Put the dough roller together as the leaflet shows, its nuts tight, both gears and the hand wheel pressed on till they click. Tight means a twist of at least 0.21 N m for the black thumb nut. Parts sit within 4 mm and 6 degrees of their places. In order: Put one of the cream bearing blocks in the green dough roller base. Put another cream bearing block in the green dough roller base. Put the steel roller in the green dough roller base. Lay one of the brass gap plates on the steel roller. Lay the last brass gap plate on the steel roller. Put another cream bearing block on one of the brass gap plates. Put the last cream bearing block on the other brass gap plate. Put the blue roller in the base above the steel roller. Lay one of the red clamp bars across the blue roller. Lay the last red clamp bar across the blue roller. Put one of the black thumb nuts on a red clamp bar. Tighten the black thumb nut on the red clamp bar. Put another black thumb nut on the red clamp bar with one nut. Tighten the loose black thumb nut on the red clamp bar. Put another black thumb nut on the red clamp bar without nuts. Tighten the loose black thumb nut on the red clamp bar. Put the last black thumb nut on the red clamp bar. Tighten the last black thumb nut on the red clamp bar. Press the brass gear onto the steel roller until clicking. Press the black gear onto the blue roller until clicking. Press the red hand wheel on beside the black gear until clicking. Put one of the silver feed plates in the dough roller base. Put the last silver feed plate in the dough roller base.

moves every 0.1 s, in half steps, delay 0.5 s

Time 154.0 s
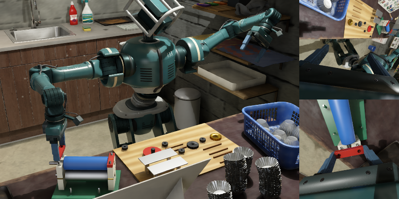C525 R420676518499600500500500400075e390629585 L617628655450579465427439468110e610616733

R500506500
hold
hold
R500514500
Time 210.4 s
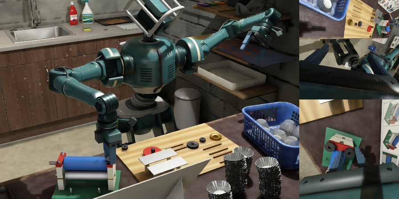C525 R466678510500600500568500427034e415624565 L617627655450579465428439468110e610616733

R500500500500434500500
R500500500500476500500
hold
hold
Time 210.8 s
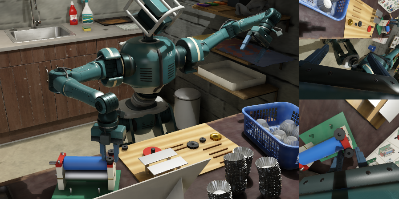C525 R466678510500600500600500492034e415625565 L617628655450579465427439468110e610616733

R500500500500500500466
hold
hold
hold
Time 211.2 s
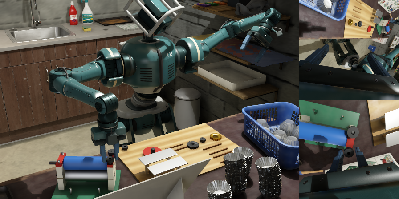C525 R465678510500600500591500541034e415625565 L617628655450579465427439468110e610616733

R502500502500508500500
R502500502500546500500
R502500502500588500500
R502500502500610500500
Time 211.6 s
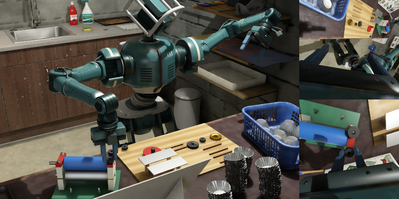C525 R465678510500600500591500541027e415625565 L617627655450579465427439468110e610616733

R502500502500614500500e500492502
R502500500500614500500
R502500500500614498500
R502500502500614498500
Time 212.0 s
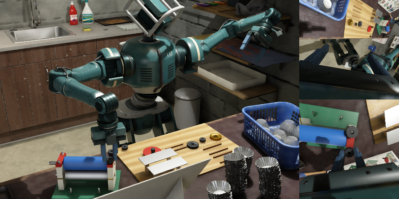C525 R465678510500600500596500528027e415625565 L617627655450579465427439468110e610616733

R502500502500614500500
R502500502500616498500e498492502
R500500502500614498500
R500500502502614498500
